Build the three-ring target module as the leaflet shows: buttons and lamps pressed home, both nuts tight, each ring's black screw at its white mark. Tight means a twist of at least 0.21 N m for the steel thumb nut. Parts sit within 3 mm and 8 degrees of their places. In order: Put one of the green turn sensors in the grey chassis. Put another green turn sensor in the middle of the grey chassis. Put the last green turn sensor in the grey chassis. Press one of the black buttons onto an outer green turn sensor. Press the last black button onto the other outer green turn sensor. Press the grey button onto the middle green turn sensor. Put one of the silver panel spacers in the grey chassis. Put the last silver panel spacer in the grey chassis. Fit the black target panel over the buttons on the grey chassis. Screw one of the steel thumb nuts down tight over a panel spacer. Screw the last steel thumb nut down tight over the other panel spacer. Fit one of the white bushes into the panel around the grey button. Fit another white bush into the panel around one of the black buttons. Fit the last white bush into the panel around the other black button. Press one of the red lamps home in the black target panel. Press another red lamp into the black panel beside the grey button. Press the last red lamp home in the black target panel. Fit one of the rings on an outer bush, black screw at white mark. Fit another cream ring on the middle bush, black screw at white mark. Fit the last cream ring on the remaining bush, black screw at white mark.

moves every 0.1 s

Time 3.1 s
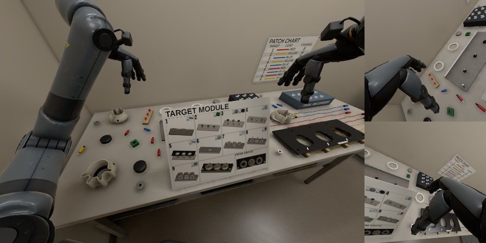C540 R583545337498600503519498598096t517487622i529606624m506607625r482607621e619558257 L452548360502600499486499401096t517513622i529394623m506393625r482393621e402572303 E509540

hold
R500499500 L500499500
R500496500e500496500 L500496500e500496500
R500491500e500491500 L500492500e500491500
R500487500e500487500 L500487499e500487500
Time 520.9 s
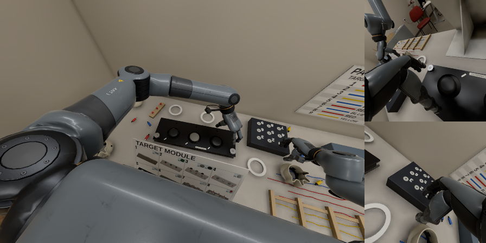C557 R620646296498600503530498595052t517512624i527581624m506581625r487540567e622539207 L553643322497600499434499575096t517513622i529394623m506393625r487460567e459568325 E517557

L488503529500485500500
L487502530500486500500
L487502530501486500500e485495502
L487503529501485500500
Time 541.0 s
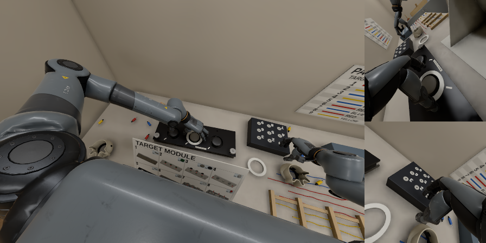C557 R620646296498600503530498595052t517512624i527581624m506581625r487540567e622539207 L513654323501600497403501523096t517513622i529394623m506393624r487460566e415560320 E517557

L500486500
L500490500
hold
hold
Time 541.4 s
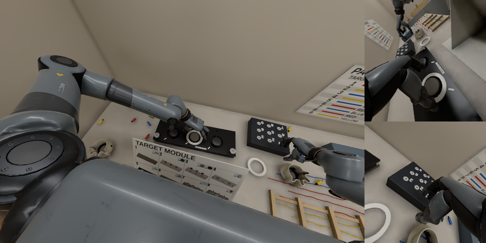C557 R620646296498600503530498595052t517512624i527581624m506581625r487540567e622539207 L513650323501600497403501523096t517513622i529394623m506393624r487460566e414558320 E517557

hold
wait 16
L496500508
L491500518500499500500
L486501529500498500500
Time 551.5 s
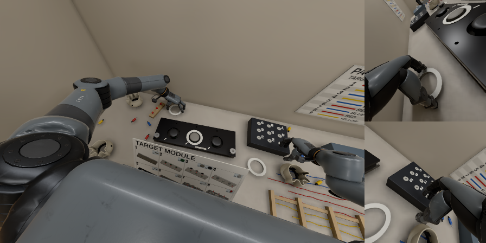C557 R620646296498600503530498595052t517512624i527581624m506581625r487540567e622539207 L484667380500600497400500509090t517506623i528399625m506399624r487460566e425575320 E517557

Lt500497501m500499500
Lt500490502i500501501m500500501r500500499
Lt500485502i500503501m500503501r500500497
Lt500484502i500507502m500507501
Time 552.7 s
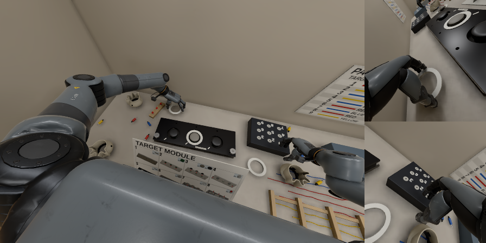C557 R620646296498600503530498595052t517512624i527581624m506581625r487540567e622539207 L484661378500600497400500509088t517504624i529399625m506399625r487459558e422572320 E517557

L500474488r500499499
L500478483e480479496
L499484478
L498488475500501500500r500499499
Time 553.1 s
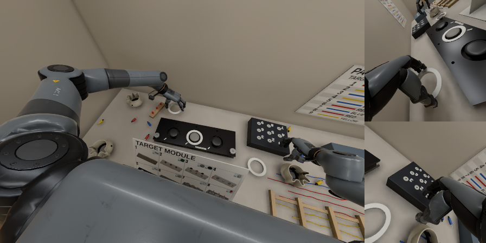C557 R620646296498600503530498595052t517512624i527581624m506581625r487540567e622539207 L484652371500600498400500509088t517503624i529399625m506399625r487458557e412563318 E517557

L497493471500503500500
L498495468499503500500
L499498467499503500500e486488492
L499498467500503500500
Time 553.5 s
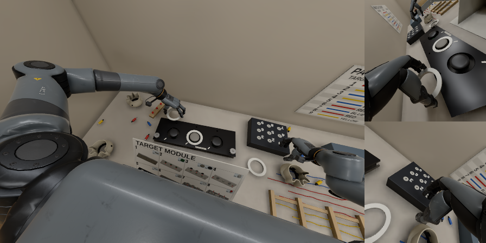C557 R620646296498600503530498595052t517512624i527581624m506581625r487540567e622539207 L483651357499600498401500514088t517503624i529399625m506399625r486457556e405558314 E517557

L499498468500503500500
L499497467499503499500
L499497467499503499500
L499498467500503500500
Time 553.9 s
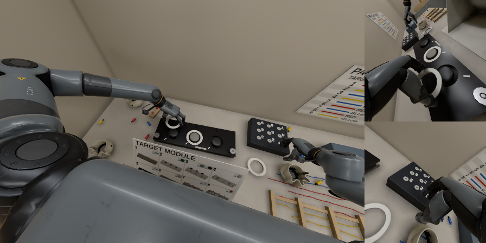C557 R620646296498600503530498595052t517512624i527581624m506581625r487540567e622539207 L483650344500600498402501518088t517503624i529399625m506399625r486457556e399554310 E517557

L499501469500503500500e493492494
L500504472500503500500
L500507478
L499510484499501500500
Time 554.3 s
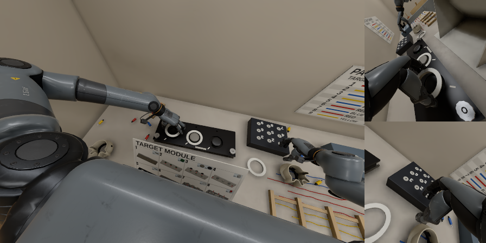C557 R620647296498600503530498595052t517512624i527581624m506581625r487540567e622539207 L482652331500600498402500522088t517503624i529399625m506399625r486457556e396552308 E517557

L499510492
L500510497
L500507500
hold
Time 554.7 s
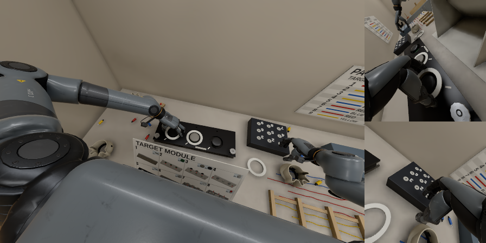C557 R620647296498600503530498595052t517512624i527581624m506581625r487540567e622539207 L482656330500600497402500522088t517503624i529399625m506399625r486457556e397554308 E517557

hold
hold
L500501500
L500502500
L500503500
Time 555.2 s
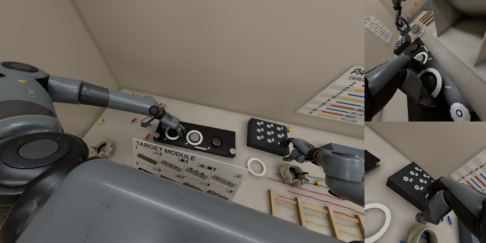C557 R620646296498600503530498595052t517512624i527581624m506581625r487540567e622539207 L482656330500600497402500522088t517503624i529399625m506399625r486457556e397555308 E517557

L500503501t502487501
L500502501
L500502501
L500502500
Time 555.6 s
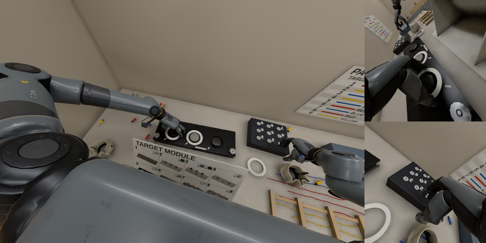C557 R620647296498600503530498595052t517512624i527581624m506581625r487540567e622539207 L483658330500600497402500522088t518503624i529399625m506399625r486457556e398556309 E517557

hold
L500501499
L500502499
L500502500t500487502
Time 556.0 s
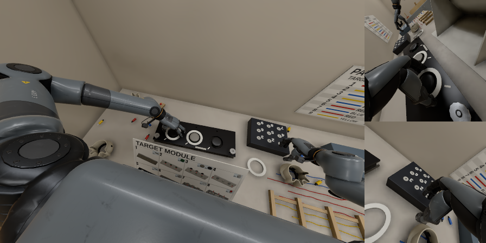C557 R620647296498600503530498595052t517512624i527581624m506581625r487540567e622539207 L483658330500600497402501522082t518500624i528402626m506402625r486457556e398556309 E517557

L500500500t499485501i500506501
Lt499488501i500503500m500504500
hold
hold
Lt500489500
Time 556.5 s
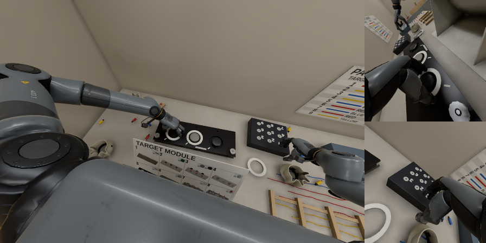C557 R620646296498600503530498595052t517512624i527581624m506581625r487540567e622539207 L482658330500600497402501522076t517497625i528407626m506403625r486457556e398556309 E517557

hold
L500500500
Li500501500m500505500
Lm500507500
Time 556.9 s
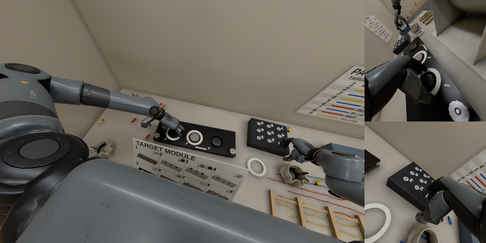C557 R620646296498600503530498595052t517512624i527581624m506581625r487540567e622539207 L482658330500600497402501522075t517496624i528406626m506402625r486457556e398556308 E517557

Li500502500
hold
L502500500t500494500i500501500m500504500
L503501500t500499500i500500501m500501500
Lt500501500i500499500m500499500
Li500498500m500497500
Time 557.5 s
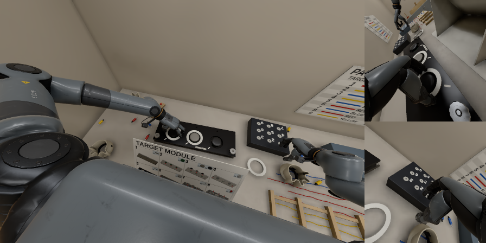C557 R620646296498600503530498595052t517512624i527581624m506581625r487540567e622539207 L483658330500600497402501522078t517499624i528406627m506403625r486457556e398556309 E517557

Lt500502500i500496499m500495500
Li500495499m500495500
Lt500510499i501492498m500491500r500501504
Lt500513498i501492498m500494500r500502506
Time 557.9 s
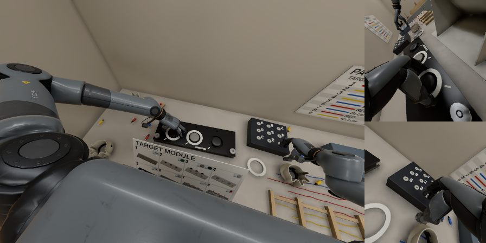C557 R620647296498600503530498595052t517512624i527581624m506581625r487540567e622539207 L483658330500600497402501522088t517503624i528401625m506397625r487458557e398556309 E517557

Lr500502507
Lt500504499i500497499r500501505
Lr500500504
Lr500500503
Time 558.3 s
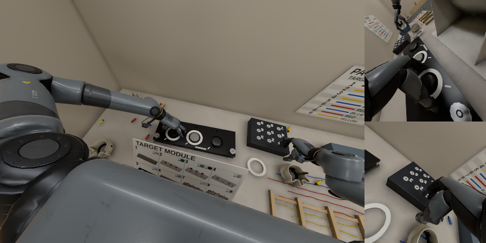C557 R620647296498600503530498595052t517512624i527581624m506581625r487540567e622539207 L483658330500600497402500522096t517513622i529396624m506393625r487460565e398556309 E517557

Li500498499
hold
L500499500
hold
L500497500
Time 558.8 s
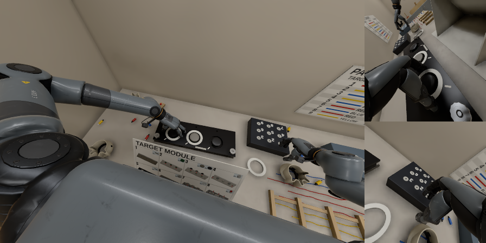C557 R620647296498600503530498595052t517512624i527581624m506581625r487540567e622539207 L483658330500600497402500522096t517513622i529398625m506393625r487460566e398556309 E517557

L500495500
L500493500
L500490500
L500488500
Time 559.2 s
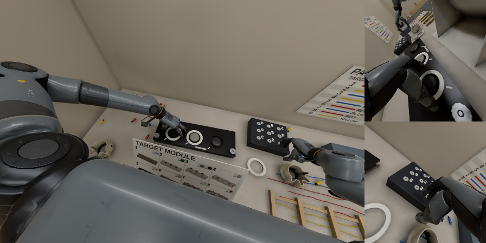C557 R620647296498600503530498595052t517512624i527581624m506581625r487540567e622539207 L483655330500600497402500522096t517513622i529398625m506393625r487460566e397554308 E517557

L500487499
L500489499
hold
L501499500500501500500
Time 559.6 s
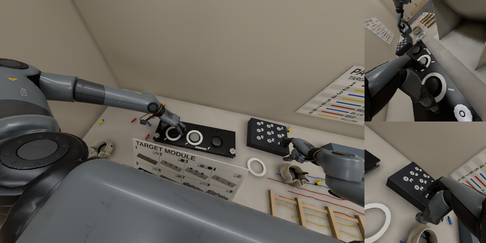C557 R620647296498600503530498595052t517512624i527581624m506581625r487540567e622539207 L483651330500600497402500522096t517513622i529398625m506393625r487460566e396552307 E517557

hold
L500500500
R497501499t500495500i500505500m500505500
R492502496500498500500t500489500i501510500m500510500
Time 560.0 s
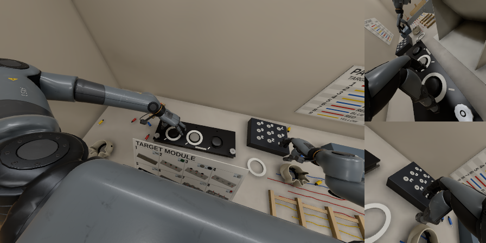C557 R620647296498600503530498595054t517512624i527582624m506582625r487540567e622539207 L483651330500600497403500523096t517513622i529398625m506393625r487460566e396552307 E517557

R485504492500497500500t500485500i501515500m500515500
R478505489500496500500t500483499i502517500m500517500
R474506487501494500500t500484498i501513500m500516500
R474506487501494499500m500511500
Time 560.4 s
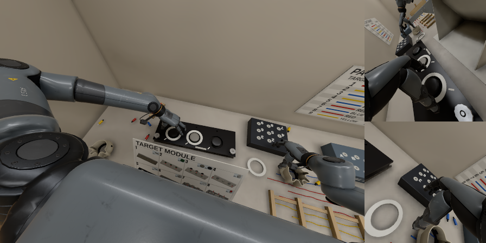C557 R611649292498600504524497597093t517492623i529602625m506602625r487540567e622539206 L483651330500600497403500523096t517513622i529398625m506393625r487460566e396552307 E517557

R473508487500494500500i500504499
R474509489500495500500
R477511490500496500500
R479515491500496500500
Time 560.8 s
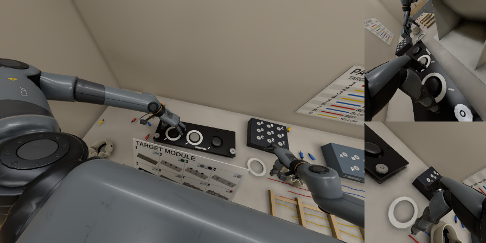C557 R600653286499600504516496599096t517487622i529606624m506607625r487540567e622542205 L483651330500600497403500523096t517513622i529398625m506393625r487460566e396552307 E517557

R483517493500497500500
R489518495
R494517497
R497514498
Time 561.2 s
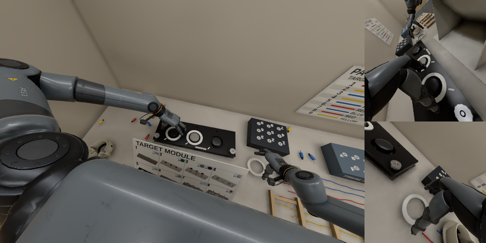C557 R594661284498600504514496599096t517487622i529606624m506607625r487540567e623548207 L483651330500600497403500523096t517513622i529398625m506393625r487460566e396552307 E517557

R498508499
hold
hold
R500500500
hold
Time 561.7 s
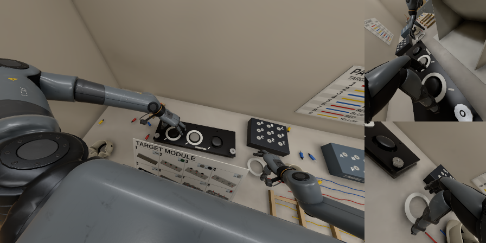C557 R594663284499600504514496599096t517487622i529606624m506607625r487540567e623550207 L483651330500600497403500523096t517513622i529398625m506393625r487460566e396552307 E517557

R500501500
R500504500
R501507499
R501509499
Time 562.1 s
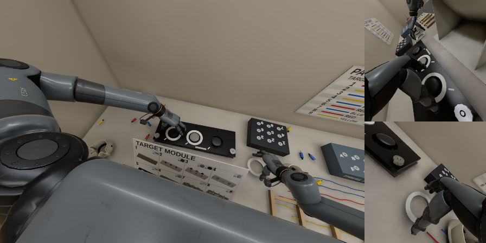C557 R594665283498600504514496599096t517487622i529606624m506607625r487540567e623552208 L483651330500600497403500523096t517513622i529398625m506393625r487460566e396552307 E517557

R501509500500499500500
R500506500
R500504500
hold
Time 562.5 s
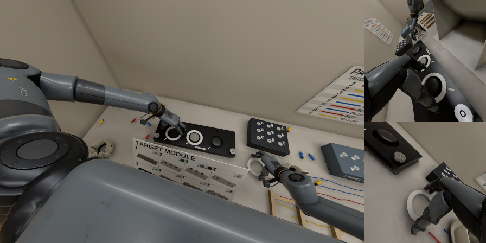C557 R594668284498600504513496599096t517487622i529606624m506607625r487540567e623554208 L483651330500600497403500523096t517513622i529398625m506393625r487460566e396552307 E517557

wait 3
R500501500
R500502500
R500503499
R500504499
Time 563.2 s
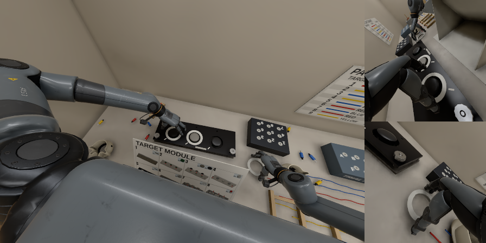C557 R594668283498600504513496599096t517487622i529606624m506607625r487540567e623555208 L483651330500600497403500523096t517513622i529398625m506393625r487460566e396552307 E517557

hold
R499501500
hold
hold
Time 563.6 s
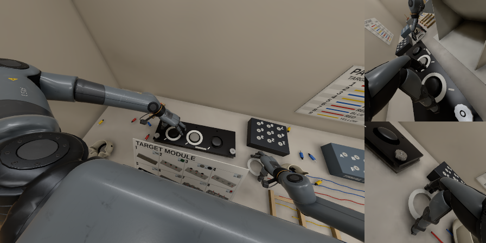C557 R594669283498600504513496599096t517487622i529606624m506607625r487540567e623556208 L483651330500600497403500523096t517513622i529398625m506393625r487460566e396552307 E517557

R500500500
hold
Rt500505501i500496501m500495499
hold
Ri500496501m500495500
Rt500507501i499494500m500494500
Rt500508500m500494500
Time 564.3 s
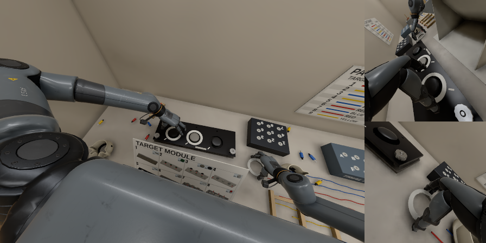C557 R594669283498600504513496599093t517492623i529601625m506602624r487540567e623556208 L483651330500600497403500523096t517513622i529398625m506393625r487460566e396552307 E517557

Rt500502501i500501500m500494500
Rt500505502i500499501m500499501r500500499
Rt500511502i500495501m500496500r500500497
Rt500517502i499492501m500494500
